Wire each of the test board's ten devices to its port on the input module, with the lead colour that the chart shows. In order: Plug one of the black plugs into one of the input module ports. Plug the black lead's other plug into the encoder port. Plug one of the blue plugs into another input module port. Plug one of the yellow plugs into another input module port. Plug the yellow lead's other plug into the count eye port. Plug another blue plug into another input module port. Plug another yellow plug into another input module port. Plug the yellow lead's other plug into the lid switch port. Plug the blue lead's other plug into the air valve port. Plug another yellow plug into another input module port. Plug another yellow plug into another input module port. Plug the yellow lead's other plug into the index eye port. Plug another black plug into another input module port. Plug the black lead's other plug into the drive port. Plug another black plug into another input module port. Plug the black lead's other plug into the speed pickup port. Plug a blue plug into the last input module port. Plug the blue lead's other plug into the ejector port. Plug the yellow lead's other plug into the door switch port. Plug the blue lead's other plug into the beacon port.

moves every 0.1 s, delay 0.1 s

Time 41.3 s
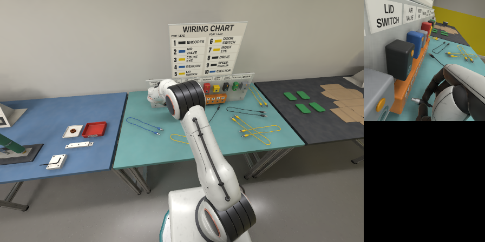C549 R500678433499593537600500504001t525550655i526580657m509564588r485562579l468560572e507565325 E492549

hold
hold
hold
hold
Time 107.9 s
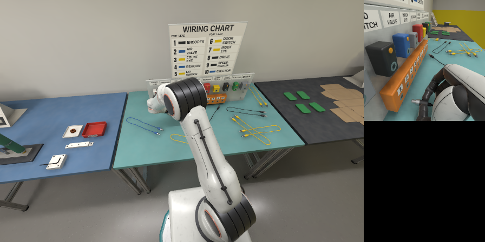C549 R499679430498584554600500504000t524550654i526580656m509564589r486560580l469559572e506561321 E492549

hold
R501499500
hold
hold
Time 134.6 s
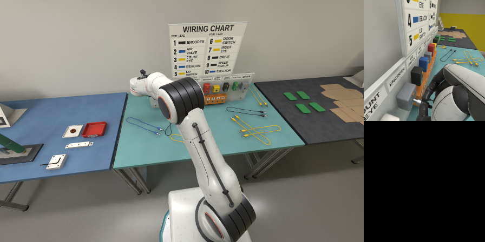C549 R478652435492585553599501513000t525551655i526580657m509562594r486559584l470557576e504557315 E492549

R501499499t501504498i501495498m500501499r500500499l500501499
Rm500501497r500501497l500501498
Rm500501497l500501497
Rm500501497r500501497
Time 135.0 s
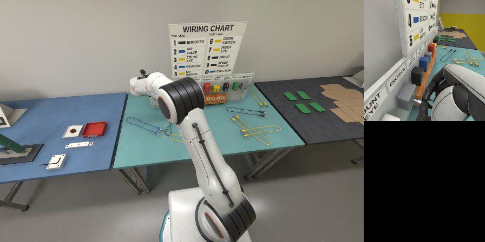C549 R478652435492585553599501513000t525551655i526580657m509563592r486560582l469558574e504557315 E492549

Rm500501498l500501498
hold
Ri500496498m500500499r499501499
R502498494t500503499i500497499m500499501r499500501l501499501
R503498486m500499503r500499502l501499502
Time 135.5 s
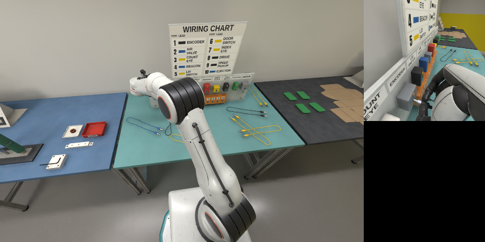C549 R479652434492585552599501513000t525550655i526580657m509564590r485561580l469559573e504556314 E492549

R503502480500499500500m500499504r500499503l501499503
R502510477499499500500i501497498
R502518480497498499500
R501524486496497499500
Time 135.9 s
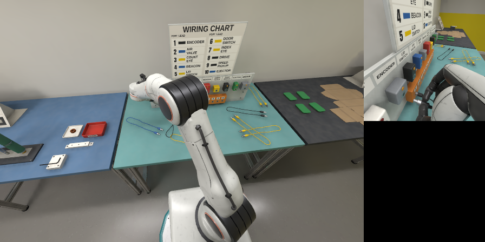C549 R479656426492586551599501515000t525550655i526580657m509563594r486560583l469558575e505553310 E492549

R500528489495496499500
R499530490495496499500
R500530492496497499500
R500531494497498500500i500497499
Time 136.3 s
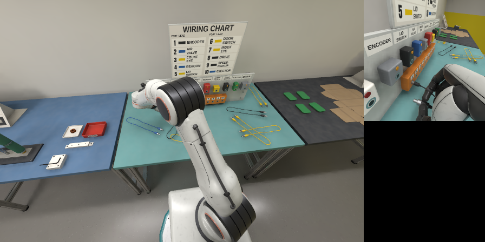C549 R478670422491589545598500520000t525550655i526580657m509563594r486560583l469558575e503556313 E492549

R501531497
R501530499499499500500
R502525499t501504498i501496498
R502518499t501505498m500500498r500500498l501500499
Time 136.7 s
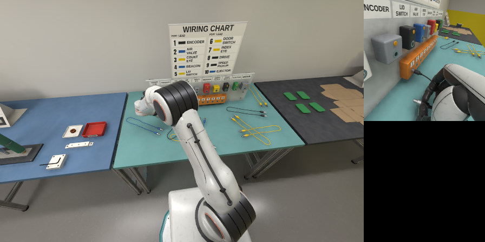C549 R478683421490590543598500521000t525550655i526580657m509563594r486560583l469558576e500561317 E492549

R502510499i501495497m500501497r500501497l500501498
Rt500504498i500496498m500501497
Rt500503499i500497499m499500500r500501500
Rm500499502r500499502l501499502
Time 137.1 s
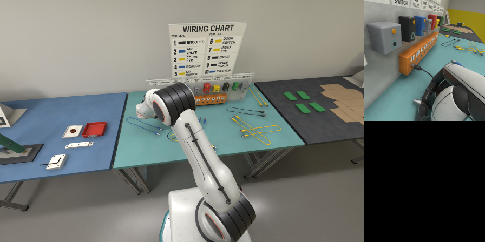C549 R479686421490590543598500522000t525550655i526580657m509564591r486560581l469559574e499562318 E492549

Rm500499503
Rr500499502l501499502
hold
R502498499
hold
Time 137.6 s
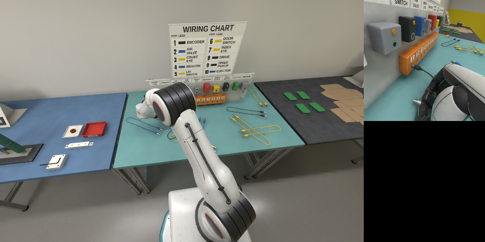C549 R479686421490590543598500522000t525550655i526580657m509562594r486559584l469558576e500562318 E492549

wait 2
Rt500502499i500498499m500500501
Rt500501500i500499500m500500501
Rt500499500i500501500m500500499
Rt500498500i500502500m500500499
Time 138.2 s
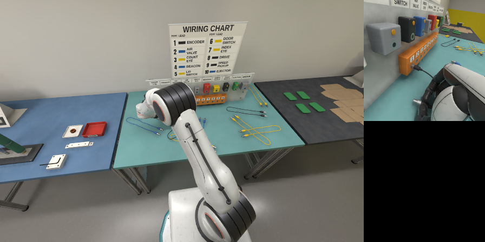C549 R479686421490590543598500522000t525550655i526580657m509562594r486559584l469558576e500562318 E492549

Rt500497500i500503500
Rt500497500i499503500
Rt500493500i499508500m500499504r500499503l500499502
Ri499509499m500500504r500501505
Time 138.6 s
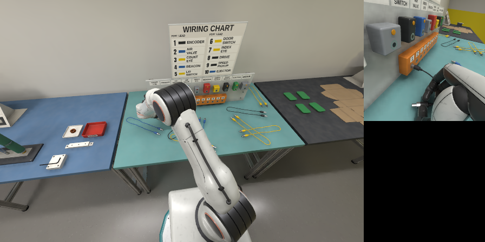C549 R479686421490590543598500522005t525547655i525583657m509562593r486559584l469558576e500562318 E492549

Rm500500509r500501505l500499502
Rm500500508r500501504l500500502
Rl500500502
Rm499500503r500499502l501500502
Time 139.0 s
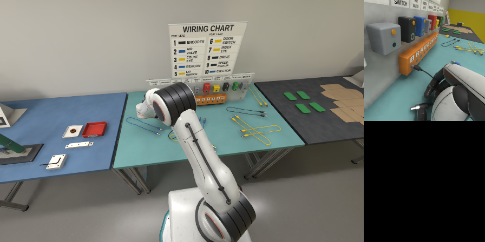C549 R479686421490590543598500522014t525541655i525592657m509561603r486560590l469557579e500562318 E492549

Ri500499500r500499502l501500502
Rl501500502
Rr500499502l500500502
Rl500500503
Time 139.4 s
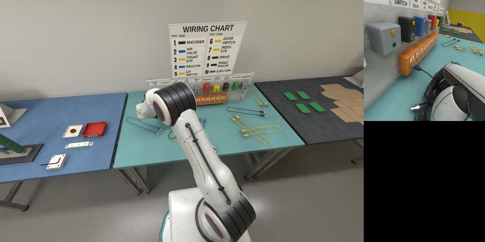C549 R479686421490590543598500522014t525541655i525591657m508561605r486559592l470556582e500562318 E492549

Rr500499501
Rr500499501l500499502
Rl501499501
hold
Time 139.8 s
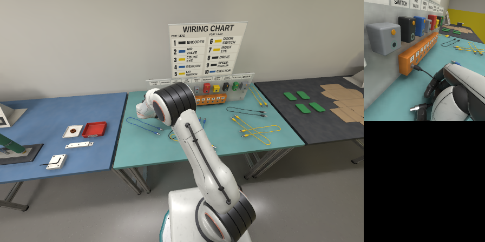C549 R479686421490590543598500522014t525541655i525591657m508561605r486558594l469556584e500562318 E492549

hold
hold
hold
hold
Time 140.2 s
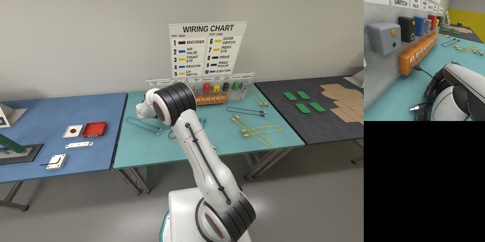C549 R479686421490590543598500522014t525541655i525591657m508561605r486557594l470555585e500562318 E492549

hold
hold
hold
hold
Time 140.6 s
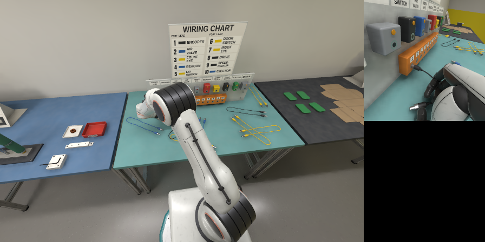C549 R479686421490590543598500522014t525541655i525591657m508561605r486557594l470555585e500562318 E492549

hold
hold
hold
R501499500501497500500
R501499500500493500500
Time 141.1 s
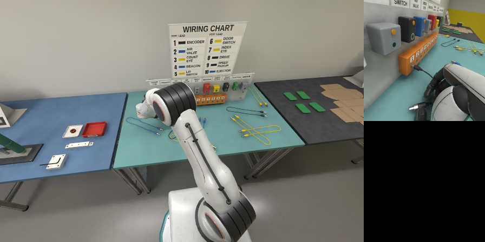C549 R479686421490590543597500522014t525541655i525591657m508561605r486557594l470555585e500562318 E492549

R502499500500489500500
R502499500500486500500
R502499499500485500500
R501499499500485500500
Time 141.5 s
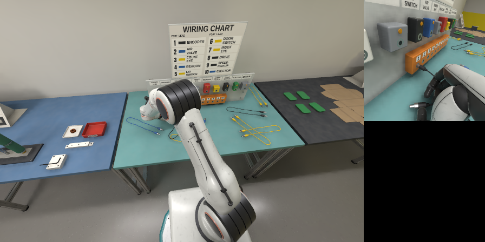C549 R479686421482590540591500542014t525541655i525591657m508561605r486557594l470555585e504558316 E492549

R501499500500484500500
R501499500500485500500
R502498500500485500500
R501499500500485500500
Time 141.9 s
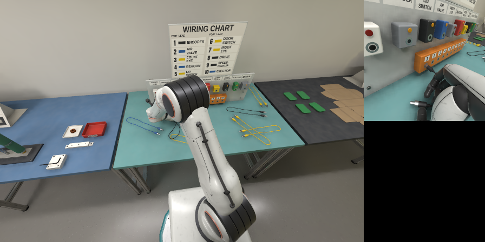C549 R478686421473590534578499562014t525541655i525591657m508561605r486557594l470555585e508554315 E492549

R502499500500489501500
R501499499500493501500
R501499499500496500500
hold
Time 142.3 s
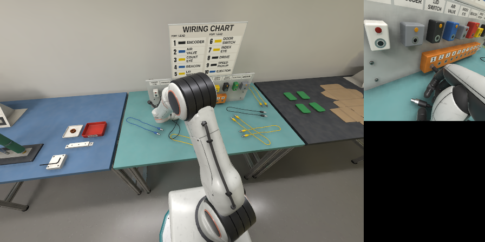C549 R478686421469590530570500571014t525541655i525591657m508561605r486557594l470555585e511553314 E492549

hold
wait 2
R500500500
R500501500
hold
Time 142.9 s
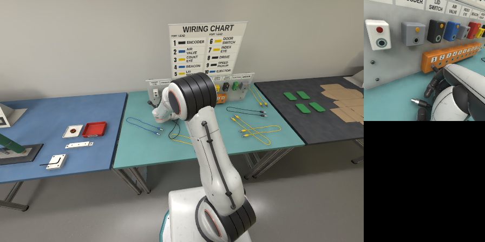C549 R477687421469590530569500572014t525541655i525591657m508561605r486557594l470555585e511553314 E492549

R501501499
R501502499
hold
R500501500
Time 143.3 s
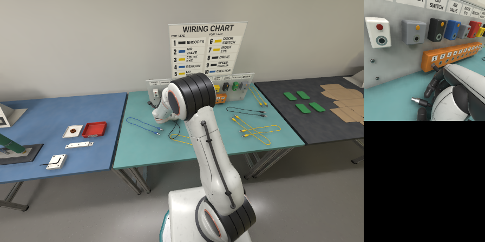C549 R477688421469590530569500572014t525541655i525591657m508561605r486557594l470555585e511554315 E492549

R501502499
R501499499t500501500
hold
hold
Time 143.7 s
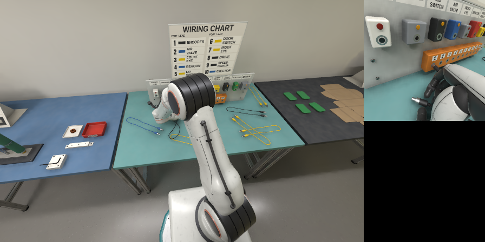C549 R477688422469590530569500572013t525542655i525591657m508561605r486557594l470555585e510554315 E492549

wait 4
Rt499504500i500495500
R501500499
Rt500504500i501495500
R501501499t500503500i501495500
Ri501495500
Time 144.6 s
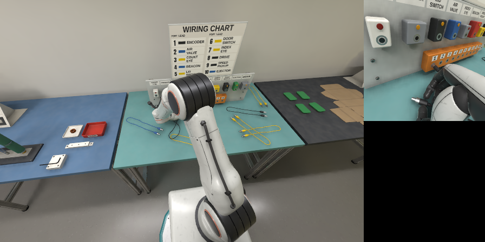C549 R477688421469590530569500572007t524546655i525588657m508561605r486557594l470555585e510554315 E492549

Rt500502500i500495500
R501500499t499503500i500495500
Rt499503500i500495500
Rt500499500i500499500
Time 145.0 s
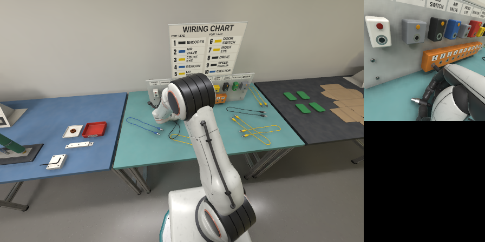C549 R477688422469590530569500572002t525549655i526582657m508561605r486557594l470555585e510554315 E492549

Rt500502499i500496498m500501499r500500498l500500499
R501500499t500504498i501495497m501500496r500500496l500500496
Ri501495498m501500495r500500496l501500496
Rt500503499i501496498m500500495r500500496l501501496
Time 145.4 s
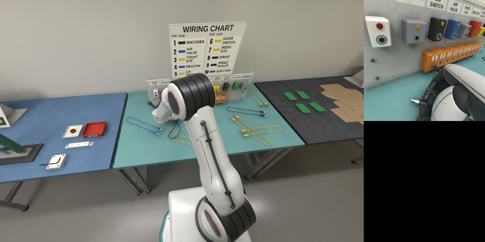C549 R477688421469590530569500572000t525549654i526580657m509562602r486557591l470555582e510554315 E492549

Rt500502500i500498499m500500495r500500496l501501496
R501500500m500501496r500501496l500501497
Rm500501498
R501500499r499502499
